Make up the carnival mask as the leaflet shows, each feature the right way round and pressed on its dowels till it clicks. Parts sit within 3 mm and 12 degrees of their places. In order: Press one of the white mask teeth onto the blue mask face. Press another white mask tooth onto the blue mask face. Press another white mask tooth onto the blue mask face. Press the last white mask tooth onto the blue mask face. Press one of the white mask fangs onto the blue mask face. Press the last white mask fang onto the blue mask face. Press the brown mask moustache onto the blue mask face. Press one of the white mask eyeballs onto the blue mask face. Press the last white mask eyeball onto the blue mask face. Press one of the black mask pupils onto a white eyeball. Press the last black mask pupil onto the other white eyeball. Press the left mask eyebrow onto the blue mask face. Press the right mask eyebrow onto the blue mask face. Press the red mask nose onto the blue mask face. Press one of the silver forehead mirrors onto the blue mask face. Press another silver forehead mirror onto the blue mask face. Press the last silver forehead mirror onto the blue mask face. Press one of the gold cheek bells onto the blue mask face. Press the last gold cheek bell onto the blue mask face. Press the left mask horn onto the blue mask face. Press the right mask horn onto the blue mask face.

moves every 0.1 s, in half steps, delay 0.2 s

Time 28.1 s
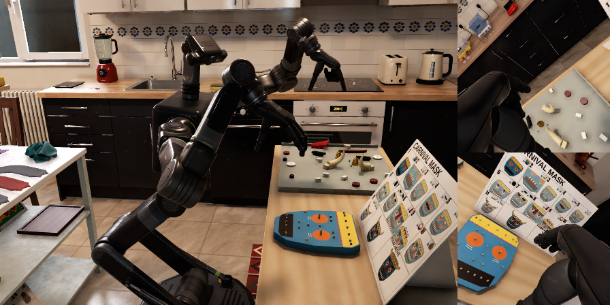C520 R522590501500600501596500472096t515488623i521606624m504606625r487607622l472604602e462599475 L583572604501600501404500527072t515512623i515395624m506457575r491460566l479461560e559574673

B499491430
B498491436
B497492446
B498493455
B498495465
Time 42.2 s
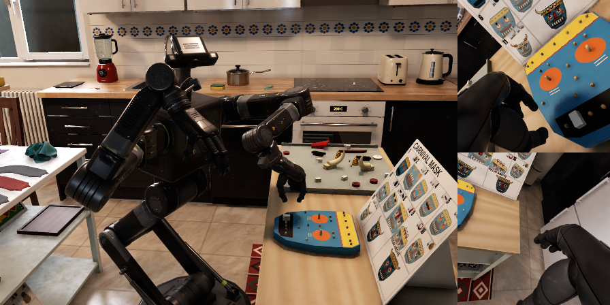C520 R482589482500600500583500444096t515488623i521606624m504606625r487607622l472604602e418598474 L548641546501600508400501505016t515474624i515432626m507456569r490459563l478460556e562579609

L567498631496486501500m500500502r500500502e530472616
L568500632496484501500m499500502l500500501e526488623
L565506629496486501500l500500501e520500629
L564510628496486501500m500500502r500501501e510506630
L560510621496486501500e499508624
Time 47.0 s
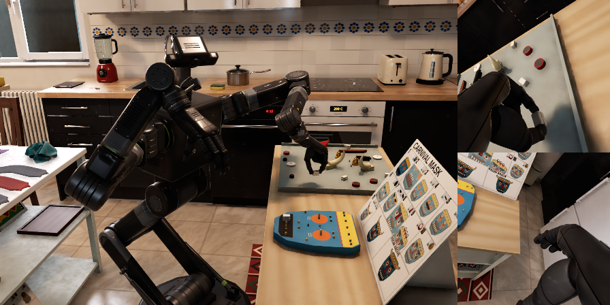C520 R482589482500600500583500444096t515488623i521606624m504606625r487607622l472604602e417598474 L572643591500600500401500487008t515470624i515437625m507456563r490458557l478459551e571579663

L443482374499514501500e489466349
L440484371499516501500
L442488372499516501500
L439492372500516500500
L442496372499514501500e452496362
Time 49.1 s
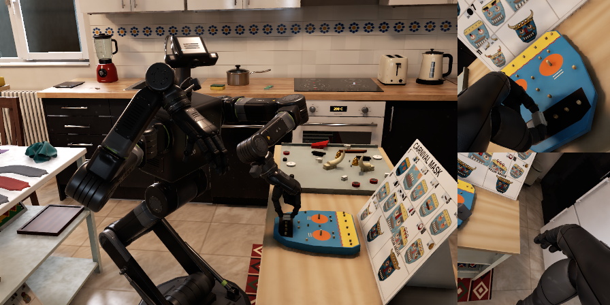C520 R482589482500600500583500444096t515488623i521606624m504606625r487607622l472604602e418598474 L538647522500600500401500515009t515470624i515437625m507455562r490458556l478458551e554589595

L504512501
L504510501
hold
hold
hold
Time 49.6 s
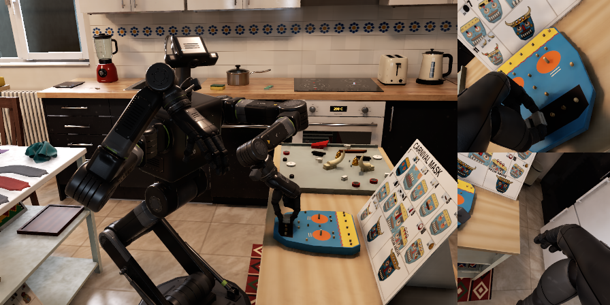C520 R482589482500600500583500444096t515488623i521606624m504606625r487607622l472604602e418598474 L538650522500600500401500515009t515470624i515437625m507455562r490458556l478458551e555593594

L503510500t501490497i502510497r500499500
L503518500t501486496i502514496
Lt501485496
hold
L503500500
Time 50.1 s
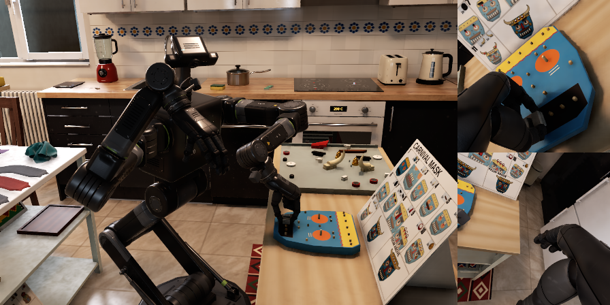C520 R482589482500600500583500444096t515488623i521606624m504606625r487607622l472604602e418598474 L538651522500600500401500515008t515469624i515438625m507455562r490457556l478458551e555594594

L503494500
L503492500
hold
hold
hold
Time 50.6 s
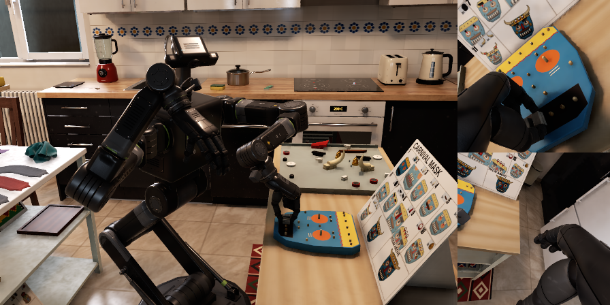C520 R482589481500600500583500444096t515488623i521606624m504606625r487607622l472604602e418598474 L538650521500600501401499515008t515469624i515437626m507455562r490457556l478458551e555593594

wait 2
L503502500t501493498i501508498
L503504500t501500500i500501500
Lt500501500i500499500
L504500501t500501500i500498500
L504496501t500501500i500498500
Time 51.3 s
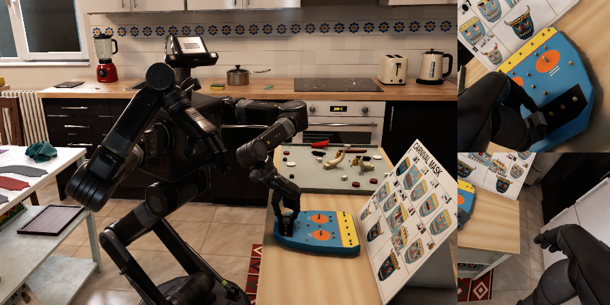C520 R482589482500600500583500444096t515488623i521606624m504606625r487607622l472604602e418598474 L538650521500600500401500515010t515470624i515436626m507455562r490457556l478458551e555593594

L504492501t500502500i500497500
L503476500t500504500i500496500m500501504r500500503l500501503
L506464506500498500500i500498500m500501506r500501504
L522464528500492500500t500502500m499500507r500503505l501502506
L543474558500486500500m499500504r500502505l500501504e520464531
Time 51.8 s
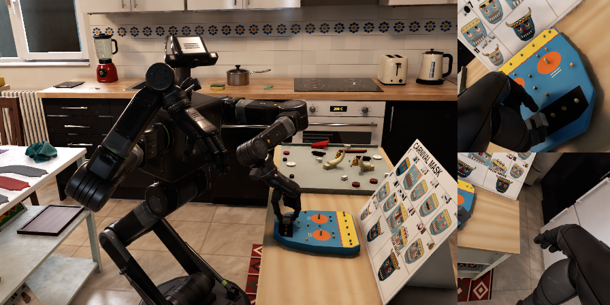C520 R482589482500600500583500444096t515488623i521606624m504606625r487607622l472604602e418598474 L538647521500600500401500515015t515474625i515432626m507456565r490457558l478459552e555591595

L564484585500480500500r500500504l500500503e533454557
L577486601500476500500m500500502r500499503l500500502e539458571
L582492610500474500500m500500502r500500502e537456581
L582494610501474501500m500500502r500500502e526436584
L582496610501474501500m500500502r500501501l500500501e519440582
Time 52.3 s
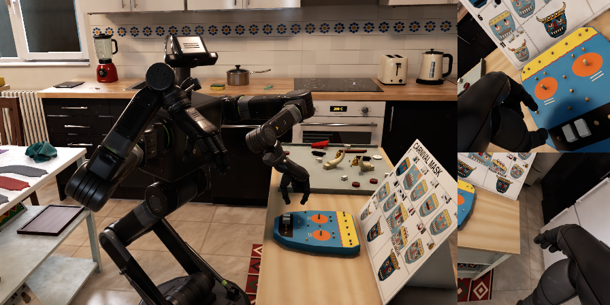C520 R482589482500600500583500444096t515488623i521606624m504606625r487607622l472604602e418598474 L550641538500600499400500501016t515475625i515431626m506456570r490459564l478460558e565583611

L582496610501474501500m500500502e520466586
L584502611500474500500m500500502r500500501e522490591
L585502610500472500500m500500502l501501501
L582504610500474500500
L581506608503474500500
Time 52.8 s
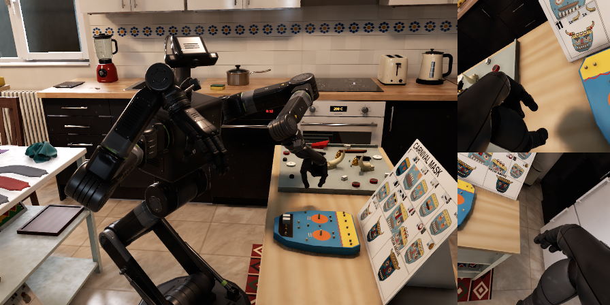C520 R482589482500600500583500444096t515488623i521606624m504606625r487607622l472604602e417598474 L569640564500600499402500480016t515475625i515431626m506457573r490460566l478460559e571576636

L580508607503474500500e503504586
L580510604500474500500e496504582
L575512600500476500500e494506579
L568516593500478500500e492510569
L562518583501480499500
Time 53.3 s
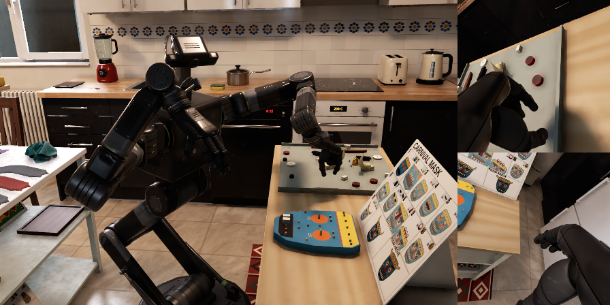C520 R482589482500600500583500444096t515488623i521606624m504606625r487607622l472604602e417598474 L587641589500600499409500460016t515475625i515432626m506457574r490459566l479461560e572579660

L555520570501484499500
L543520556500486500500
L535520544500490500500
L525516531500492500500
L518512519
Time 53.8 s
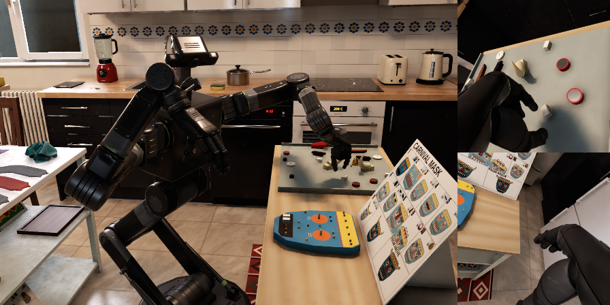C520 R482589482500600500583500444096t515488623i521606624m504606625r487607622l472604602e417598474 L600645607500600499415500447016t515475625i515432626m506457574r490459566l479461560e570584672

L510508507
hold
hold
hold
L507516496501498501500
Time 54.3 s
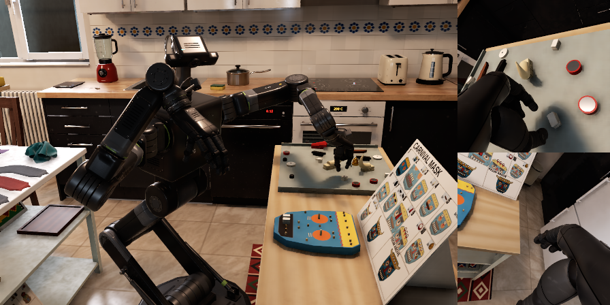C520 R482589482500600500583500444096t515488623i521606624m504606625r487607622l472604602e417598474 L602647610501600500417500445016t515475625i515432626m506457574r490459566l479461560e569585673

L511528489501496501500
L513538487e509502472
R506500500 L511536489500496500500
L506530494
L503522497
hold
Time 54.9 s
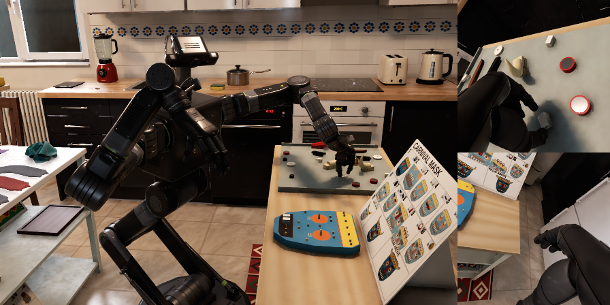C520 R482589482500600500583500444096t515488623i521606624m504606625r487607622l472604602e417598474 L604653608500600501418500443016t515475625i515432626m506457574r490459566l479461560e571586668

hold
hold
L504504499499500501500t500496500i500505500
Lt500494500i500507500
Li500507500
Lt501495500i501508500
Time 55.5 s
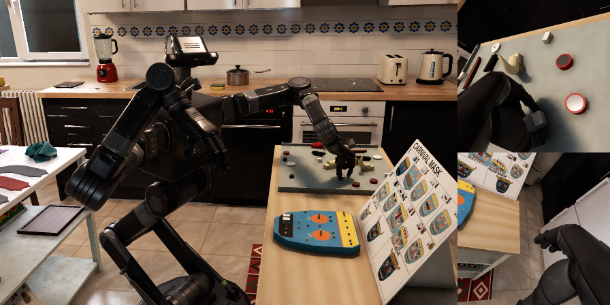C520 R482589482500600500583500444096t515488623i521606624m504606625r487607622l472604602e417598474 L604655607500600500418500442013t515473625i515434626m506457574r490459566l479461560e571587668

Lt501497499i501505498r500500499
Lt501493498i502509497m500500498r500500497l500500498
L504500501t500490497i501509496m500500497
L504492501t501489497i501509497m500500497r500500497l501500497
L503472500m500500497r500500497
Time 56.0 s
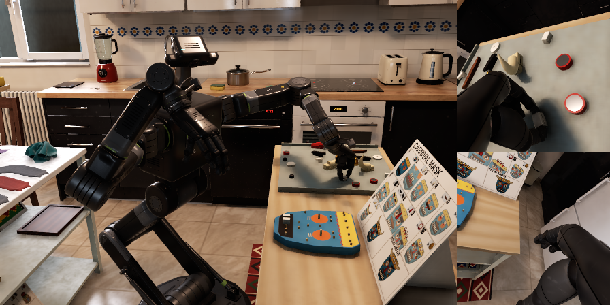C520 R482589482500600500583500444096t515488623i521606624m504606625r487607622l472604602e417598474 L604655608500600500418500442009t515471625i516439626m506456573r490460564l479461558e571587668

L503458500m500500497l501499497
L503464500m500500497r500500497
hold
Lm500500497r499500497l500500498
hold
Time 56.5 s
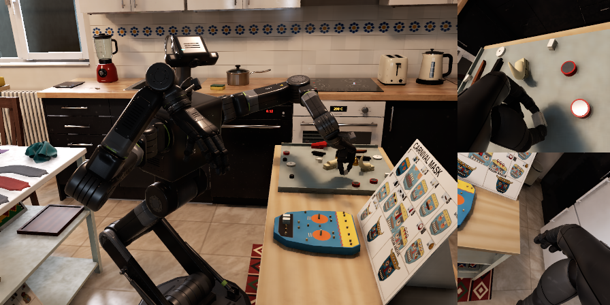C520 R482589482500600500583500444096t515488623i521606624m504606625r487607622l472604602e417598474 L604648608500600500418500442008t515471624i515438625m506456569r491460560l480460555e570585670

Lm500500497r500499497l500500498
hold
L500500497m500500497l500499499
L492492486500504500500
L480482469500508500500m500499498r499499499l500499499e503480475
L464478443500512500500e505470459
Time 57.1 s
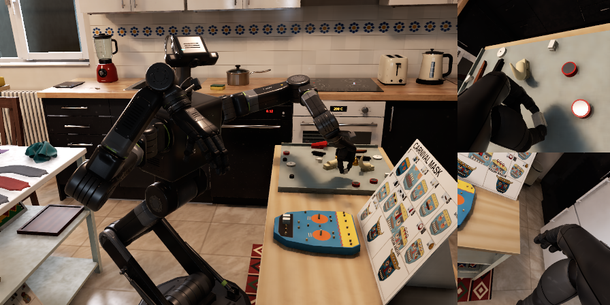C520 R482589482500600500583500444096t515488623i521606624m504606625r487607622l472604602e417598474 L603647607500600500418500443008t515471624i515438626m507456564r491459557l479459552e571584669

L448476425500518500500
L436476406500522500500
L427480398500524503500
L425482392500526503500e502474400
L423484390499526501500e495472395
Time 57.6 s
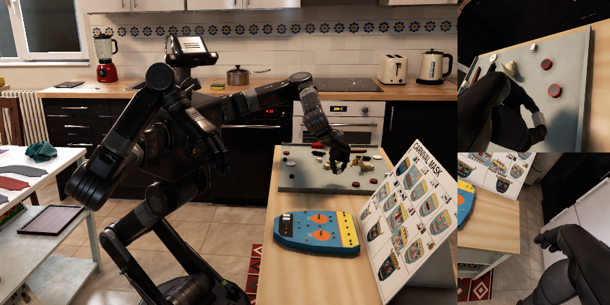C520 R482589482500600500583500444096t515488623i521606624m504606625r487607622l472604602e417598474 L590641589500600500410500456009t515471624i515438626m507455563r490458556l478459551e572580656

L425484392500526500500e490474392
L423488390499526501500e484482390
L423490390499526501500e477484385
L423494390499526501500e470486387
L423496390500526500500e463490385
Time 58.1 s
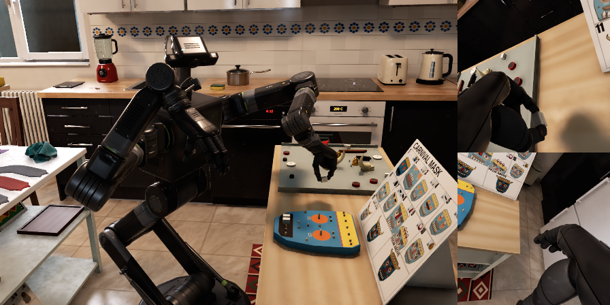C520 R482589482500600500583500444096t515488623i521606624m504606625r487607622l472604602e417598474 L570637560500600500403500478009t515470624i515438626m507455563r490458556l478459551e570576632

L423498390500526500500e456492386
L425502392499526501500
L426506393499526501500
L432512402499524501500
L437516410499522499500
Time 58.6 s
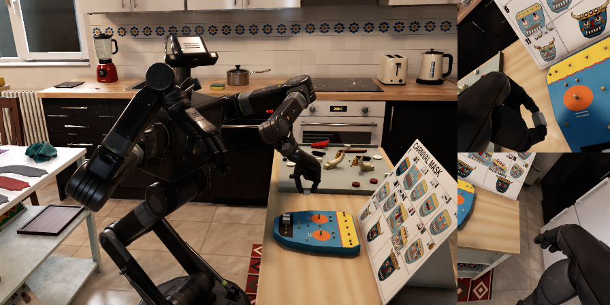C520 R482589482500600500583500444096t515488623i521606624m504606625r487607622l472604602e418598474 L551637534499600501400499499009t515470624i515438626m507455563r490458556l478459551e561576608

L444522420497518500500e451542419
L454528433499516501500e460560430
L466536452499512501500e468558447
L479536467500508500500e472548460
L490530482499504499500e479536473
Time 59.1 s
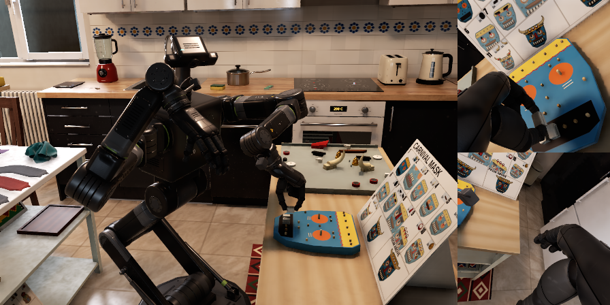C520 R482589482500600500583500444096t515488623i521606624m504606625r487607622l472604602e418598474 L539643518499600501401499512009t515470624i515438626m507455563r490458556l478459551e553586593

L496524493e485532479
L501514499
hold
hold
hold
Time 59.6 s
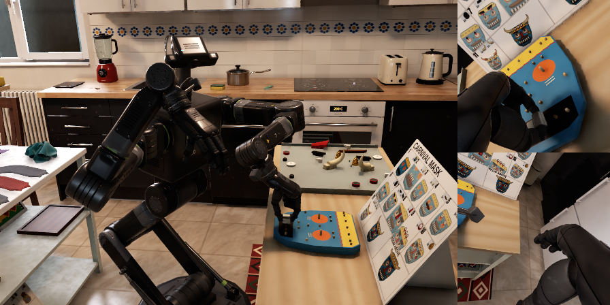C520 R482589482500600500583500444096t515488623i521606624m504606625r487607622l472604602e418598474 L537647516500600500401500513009t515470624i515438626m507455563r490458556l478459551e551592591

L503508503500502500500
L503512503
L501514501
L503512500
L503512500
L503510500
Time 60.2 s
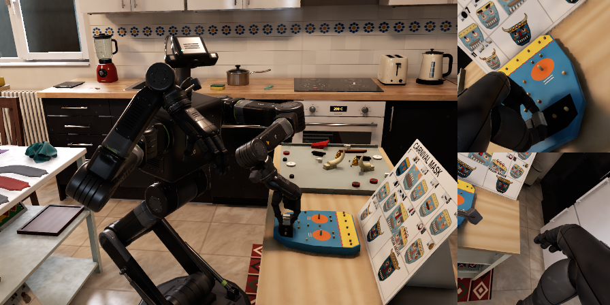C520 R482589482500600500583500444096t515488623i521606624m504606625r487607622l472604602e418598474 L537649516500600500401500514009t515470624i515438626m507455563r490458556l478459551e552593591

hold
hold
hold
L503510503t500488497i502511497r500499500l500499500
L503518503t501484495i503515495
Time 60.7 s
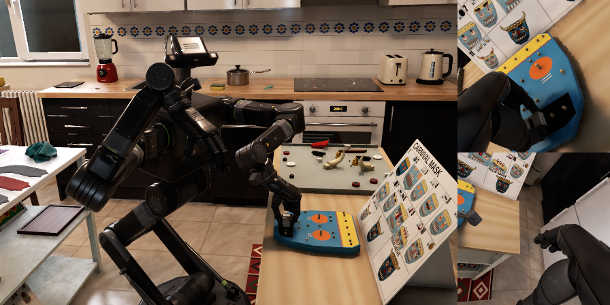C520 R482589482500600500583500444096t515488623i521606624m504606625r487607622l472604602e418598474 L537650516500600500401500514009t515471624i515438626m507455563r490458556l478459551e551594591

L504518501i503516495
L503510500i502516495
L503500500
L503492500
hold
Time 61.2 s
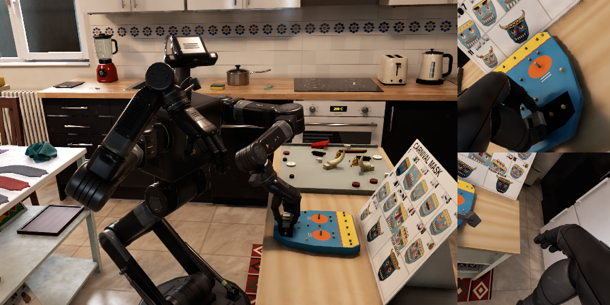C520 R482589482500600500583500444096t515488623i521606624m504606625r487607622l472604602e418598474 L537651516500600500401500514008t515470624i516439626m507455563r490457556l478458551e552595591

hold
hold
L504498501t501492498i501508498
L503502500t500501500i500501500
Li500499500
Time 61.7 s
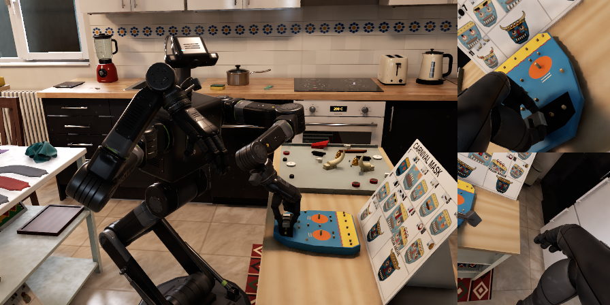C520 R482589482500600500583500444096t515488623i521606624m504606625r487607622l472604602e418598474 L537650516500600500401500514009t515471624i515438626m507455563r490457556l478458551e552594591

L503500500t500501500i500499500
L504496501t500501500i500498500
L504490501t500502500i500497500
L503476503t501505500i500495500m500501504r500501502l501502502
L506464506i500496499r500502506l500501503
L531464526t501501500m500501508r500500505l501502505e511470517
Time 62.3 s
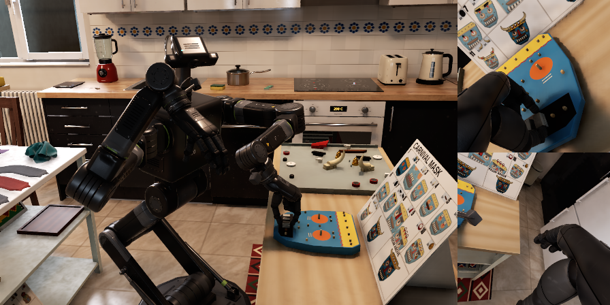C520 R482589482500600500583500444096t515488623i521606624m504606625r487607622l472604602e418598474 L537648516500600500401500514015t514475624i515434626m507455563r490458557l478458552e552593591

L559472551t500498500m500500505r500501503l500501504
L588480576500502500500r500500502
L604484591m500500502r500500502l500500502
L612486597501502501500m500500502r500500502e558486605
L612490597501502501500m500500502r500500502l500500502e549484606
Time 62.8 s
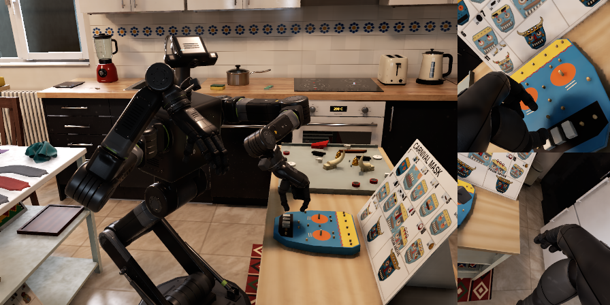C520 R482589482500600500583500444096t515488623i521606624m504606625r487607622l472604602e418598474 L549641527500600500401500515016t515475624i515431625m507456570r490459562l478460557e562589606

L611492599500504500500m499500502r500500502e541486614
L611494599r500500502l501500501e533494613
L612496600500502500500m500500502r500501501e524498613
L614498599501502501500r500501501l501501501e516502610
L614502599e508502605
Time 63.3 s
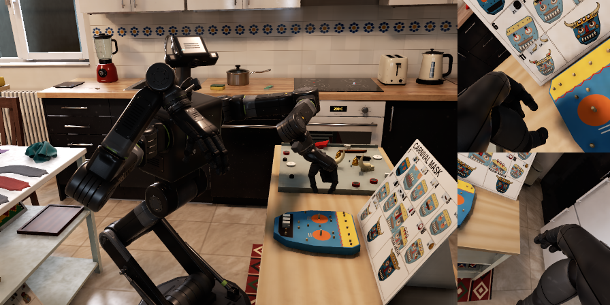C520 R482589482500600500583500444096t515488623i521606624m504606625r487607622l472604602e417598474 L575639550500600500401500517016t515475624i516431625m506457573r490459566l479460559e573588635

L614502599500502500500e501502603
L612504600500502500500e495504598
L612504600e491508588
L612506597500502500500e487508580
L612508597e485506568
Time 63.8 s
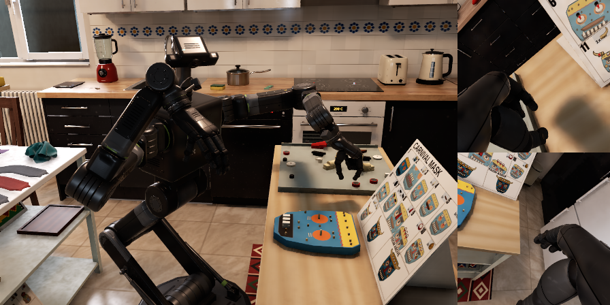C520 R482589482500600500583500444096t515488623i521606624m504606625r487607622l472604602e417599474 L603639576499600500402499519016t515475624i516431625m507457574r490460566l479461560e573590661

L609514597500502500500e484508564
L608516596500502500500e484508555
L601518589e487508541
L595518583499502499500
L586520573
